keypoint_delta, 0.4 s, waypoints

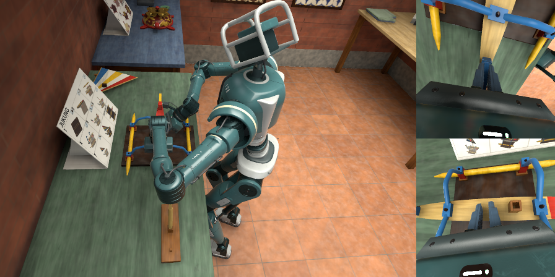R -139 968 992, -66 73 -18, -27 0 96, 15. L -121 943 801, -1 100 0, 100 1 10, 9. Base. Camera 1062, 7 70 71, 100 -9 0

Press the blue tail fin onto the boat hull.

R498508500504503496501503505 L499510500491499499508499501
